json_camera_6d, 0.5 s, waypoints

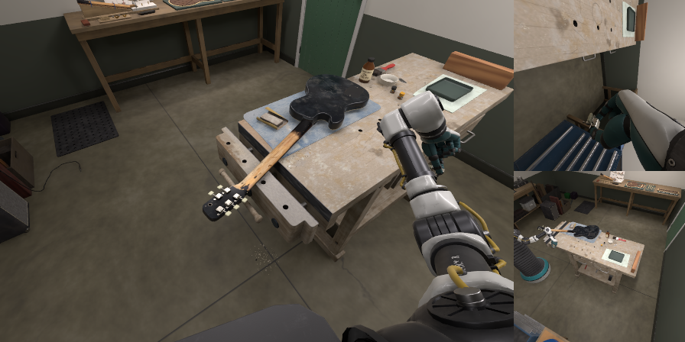R 529 -9 680, 37 91 18, 66 -40 64, 7, tips 15 31 124, 15 62 125, 7 45 63, -10 43 56, -22 42 51. Base. Head -18 48. Camera 661, 0 -67 -74
{"arm": {"position": [0.529, -0.009, 0.680], "rotation": [-0.657, 0.120, 0.745, 0.656, -0.396, 0.642], "gripper": 0.007, "thumb": [0.015, 0.031, 0.124], "index": [0.015, 0.062, 0.125], "middle": [0.007, 0.045, 0.063], "ring": [-0.010, 0.043, 0.056], "little": [-0.022, 0.042, 0.051]}, "base": [0.000, 0.000, 0.000], "head": [-0.312, 0.836]}

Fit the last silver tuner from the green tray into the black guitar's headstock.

{"arm": {"position": [0.529, -0.009, 0.680], "rotation": [-0.658, 0.122, 0.743, 0.655, -0.396, 0.644], "gripper": 0.000, "thumb": [0.016, 0.039, 0.122], "index": [0.017, 0.055, 0.123], "middle": [0.007, 0.044, 0.064], "ring": [-0.011, 0.043, 0.056], "little": [-0.021, 0.041, 0.052]}, "base": [0.003, 0.016, 0.002], "head": [-0.311, 0.836]}
